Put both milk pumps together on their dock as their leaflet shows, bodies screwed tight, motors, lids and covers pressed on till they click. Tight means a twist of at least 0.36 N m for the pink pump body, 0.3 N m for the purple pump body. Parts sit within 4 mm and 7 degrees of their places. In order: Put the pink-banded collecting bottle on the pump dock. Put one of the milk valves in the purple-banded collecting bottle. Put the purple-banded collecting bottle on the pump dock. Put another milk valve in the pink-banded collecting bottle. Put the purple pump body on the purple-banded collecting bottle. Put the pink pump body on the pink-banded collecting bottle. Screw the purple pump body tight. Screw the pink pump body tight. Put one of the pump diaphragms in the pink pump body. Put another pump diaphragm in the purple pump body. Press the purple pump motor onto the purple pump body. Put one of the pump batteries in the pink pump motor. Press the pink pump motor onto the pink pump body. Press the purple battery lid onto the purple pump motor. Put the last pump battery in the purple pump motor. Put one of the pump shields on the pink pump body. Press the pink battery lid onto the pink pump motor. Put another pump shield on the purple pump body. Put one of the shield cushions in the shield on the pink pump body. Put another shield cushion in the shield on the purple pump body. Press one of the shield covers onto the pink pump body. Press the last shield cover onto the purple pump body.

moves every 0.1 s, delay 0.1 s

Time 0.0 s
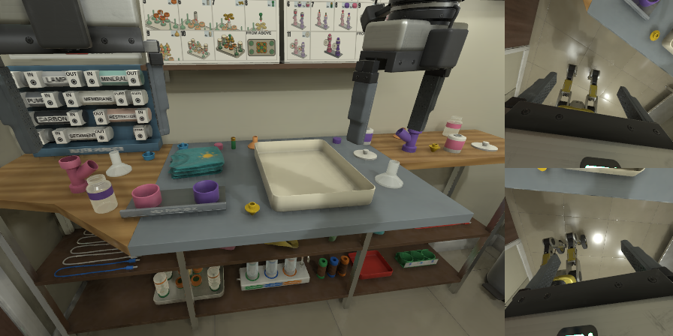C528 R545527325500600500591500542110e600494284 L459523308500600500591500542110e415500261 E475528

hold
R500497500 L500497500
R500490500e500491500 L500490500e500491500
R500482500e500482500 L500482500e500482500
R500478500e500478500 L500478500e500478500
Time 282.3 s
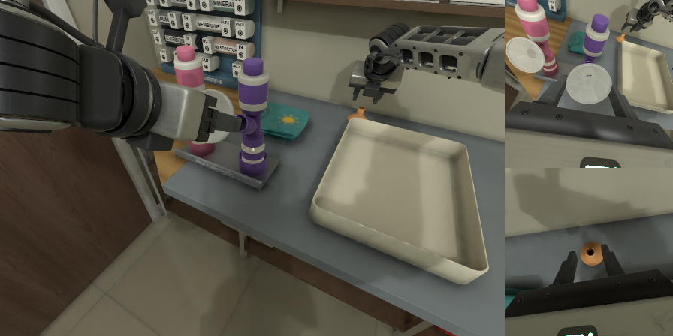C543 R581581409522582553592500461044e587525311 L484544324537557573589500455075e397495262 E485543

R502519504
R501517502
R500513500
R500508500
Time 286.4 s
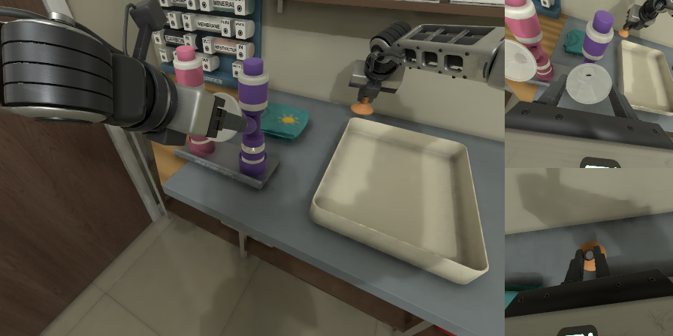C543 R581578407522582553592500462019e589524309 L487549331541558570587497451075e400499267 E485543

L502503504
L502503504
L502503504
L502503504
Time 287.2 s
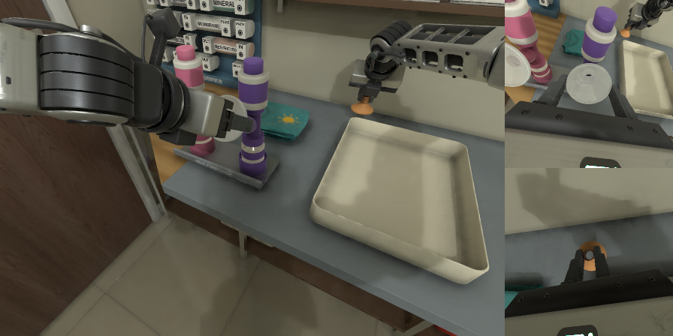C543 R581578407522582553592500462019e589524309 L489552335541558570587497451075e402501270 E485543

L502503504
L502503504
L502503504
L502502503
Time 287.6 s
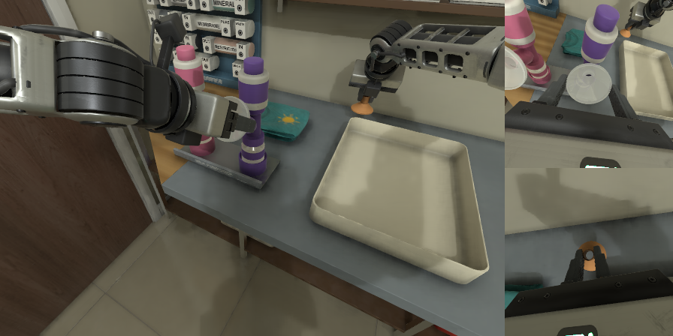C543 R581578407522582553592500462019e589524309 L490553337541558570587497451075e403502271 E485543

L501501501
hold
R500500500
L500501501500500500521
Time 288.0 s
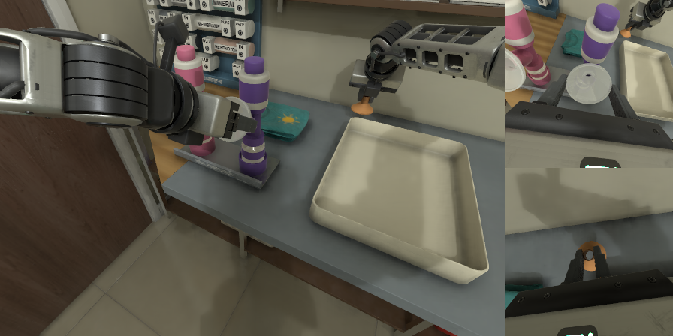C543 R580578407522582553592500462019e589524309 L490553337541558570587497451075e403502272 E485543

R499495499
R498487498
R494479491498501503500 L499497496
R487474480497503506500 L495493491
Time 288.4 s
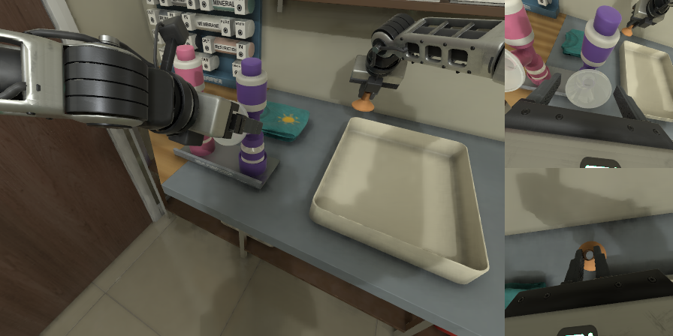C543 R579573405521583552592501461019e591521308 L490553337541558570587497451096e403502271 E485543

R480473469496505509500 L491486483500501499500
R473475460494506512500 L487480475500502497488e481489476
R468476454492506514500e516487484 L485474468500504493500e471492466
R466476453491507516500e513488486 L485470464501508487500e463502457
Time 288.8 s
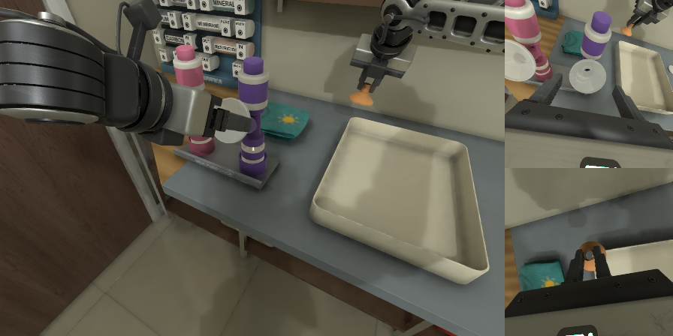C543 R568562388510589544587513453019e598516301 L485545326547555569585492448084e394499261 E485543

R468478458491508515500 L486470467501511485500
R473482465491508513500 L489473475500512485500
R476484470491507512500 L492475481500512485500
R476485473491507512500 L493475486500511485500e482517475
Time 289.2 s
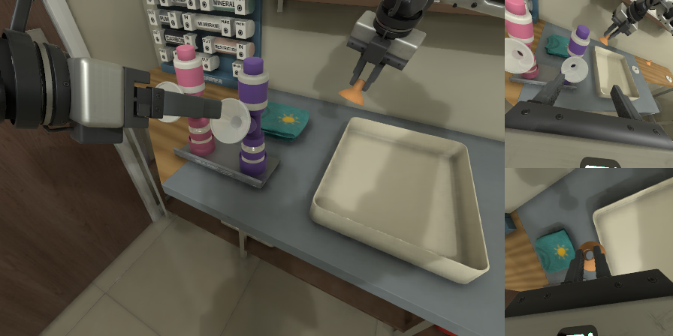C543 R556553372496595532577524441019e601513298 L480533314569541559571475435084e381501243 E485543

R477485475491507511500 L494476492500510486500e483531488
R478486476490506511500 L495478496500510487500e486538497
R478486477490506511500 L496479497500510487500
R473483474488509512500 L498476502500512486500
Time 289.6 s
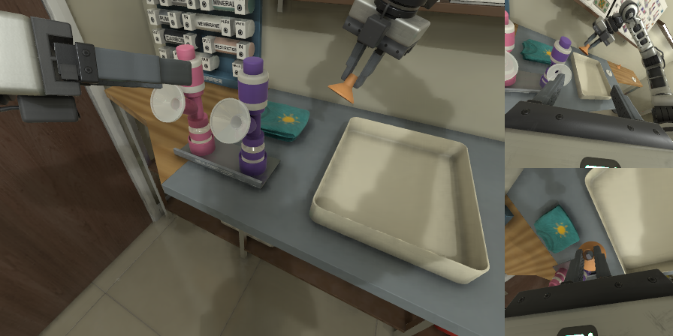C543 R546546361482596520566527430019e601511297 L477522312584526548554461425084e375516240 E485543

R467479470484511515500 L501474510500514483500
R463476468480512516500 L503476515500515483500
R461475468477513517500e491492505 L505481517500513485500
R460474469476513516500 L505488513500509490500e514527525
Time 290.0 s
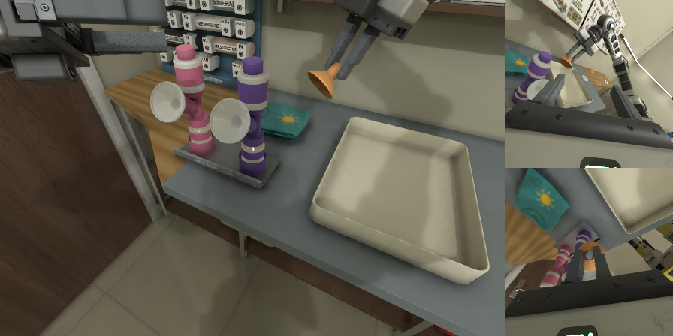C543 R530536347461592498546517413019e598508299 L478512317596504529527451417084e379533251 E485543

R460473470474513515500 L503495506500504495500
R460472472473512514500
R460472473472511512500
R459473473471510511500e487497509
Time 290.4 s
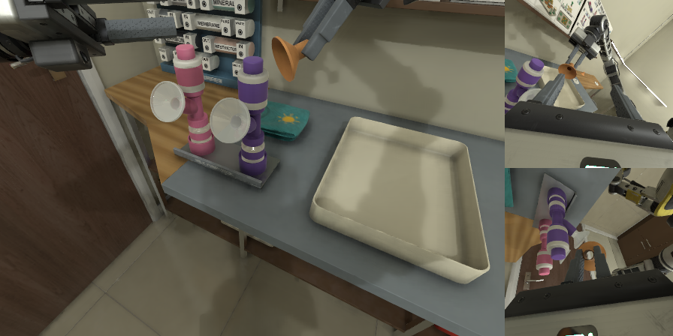C543 R512524334441576472528487405019e593507303 L479510319597500525522450416084e381537255 E485543

R460472473471508510500e487497508
R464474476474506508500
R471479481479505506500
R482487487486503504500
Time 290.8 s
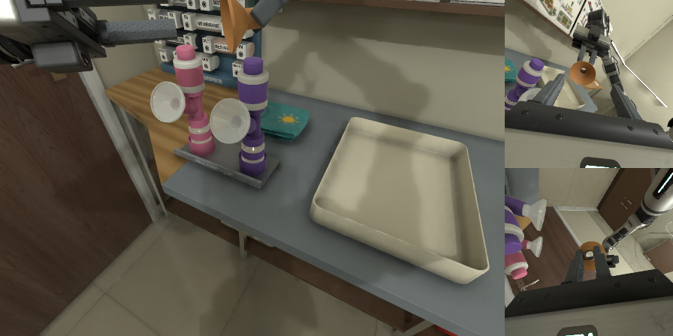C543 R496513324429553453522454414019e588506306 L479511319597500526522450416084e381537254 E485543

R493495494494501502500
hold
R500500501
hold
L502500500
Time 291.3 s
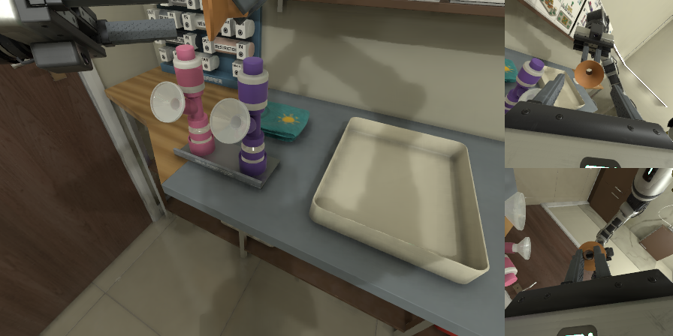C543 R494511323428549451522450416019e587507306 L479511319597500526522450416084e381537254 E485543

L506499501
L510499502e506502509
L513499503500499500500e508506511
L514500504e508505511
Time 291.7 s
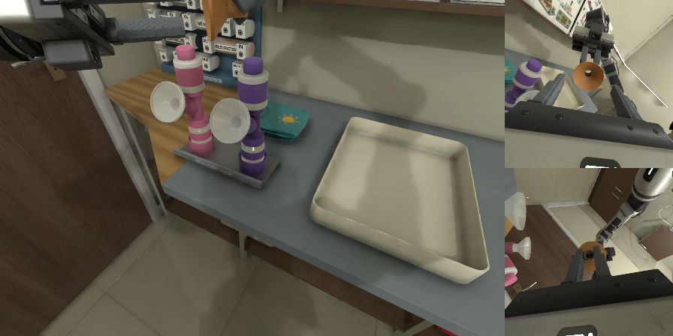C543 R494511323428549451522450416019e587507306 L483511320597500526523450416084e383538258 E485543

L514499503e508502511
L511500503e507502509
L507500503e505500506
L504500502
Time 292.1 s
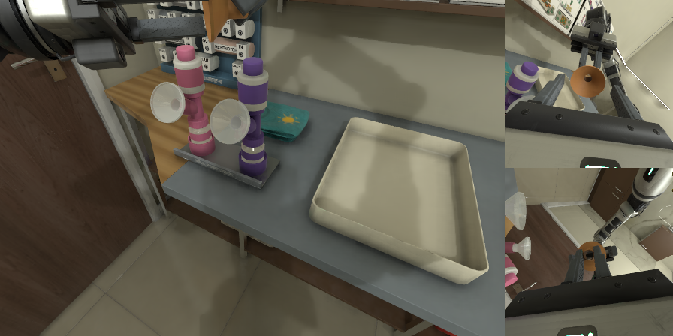C543 R494512323428549451522450416019e587507306 L488511321596500526523450416084e386539261 E485543

hold
hold
L500500499500500500460
L500500499500500500460
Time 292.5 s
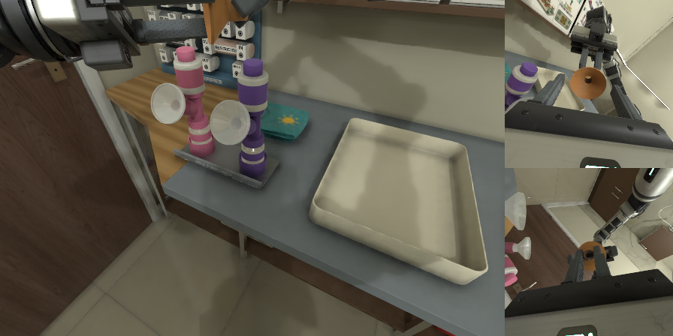C543 R494512323428550451522450416019e587507306 L488511321596500526523450416076e386539262 E485543

L500500500500500500460
L500500500500500500490
L500500500500500500490
L500500499500500500490
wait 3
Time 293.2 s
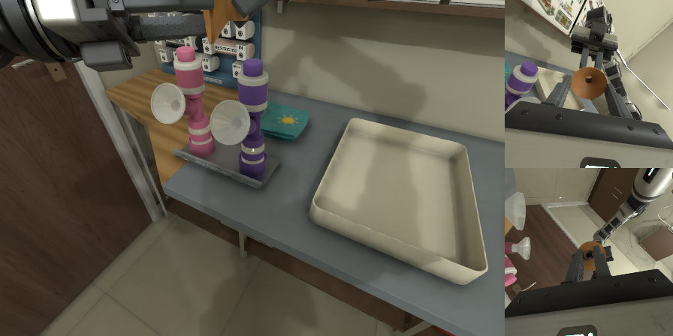C543 R494512322428549451523450417019e587507306 L488511321596500527523450417061e386539262 E485543

hold
R500500501500501499525
hold
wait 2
R503500500
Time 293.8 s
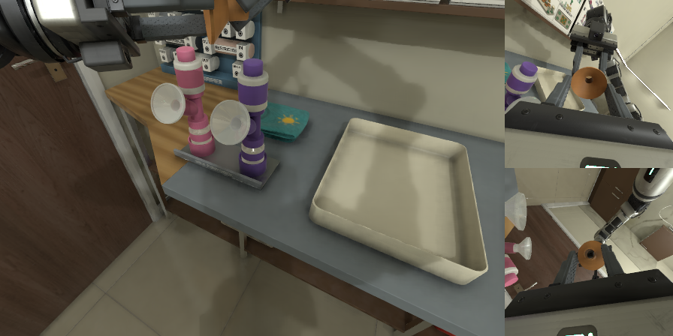C543 R494512323428550451522450416044e587507306 L488511321596500527523450416061e386539262 E485543

R509500502
R517498505 L498500500
R524495509 L492499498
R525494510 L486501498499499501500
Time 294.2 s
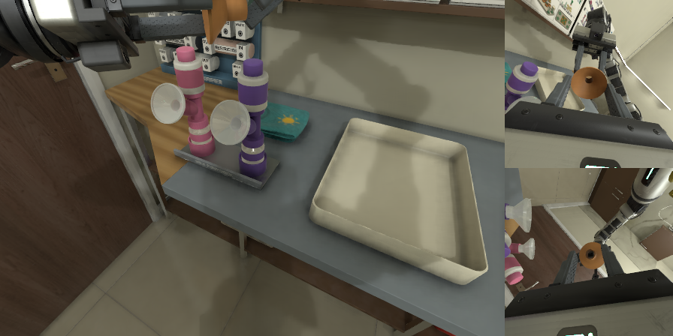C543 R501511325428550451522450416044e590508305 L486511321596500527523450416061e385539260 E485543

R521493509 L481506500498497503500
R514495507 L478513505498493507500
R506497503 L476521511497487512500
L475527516495482516500
